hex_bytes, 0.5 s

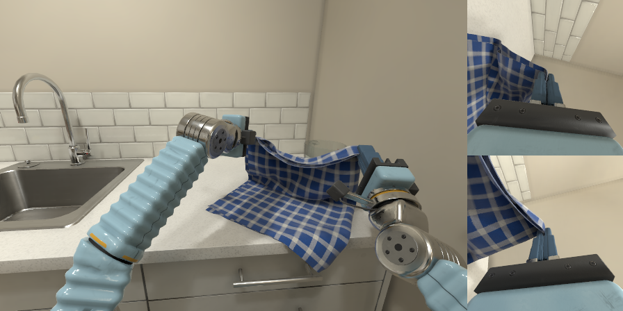R 285 121 418, 17 -40 90, -7 -92 -39, 3. L 45 112 551, 45 19 88, 8 -98 17, 6. Camera 1202, 0 29 96, 100 0 0

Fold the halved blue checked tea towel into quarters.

80867253C88F8C9850F9D73451A4308459887B7F85
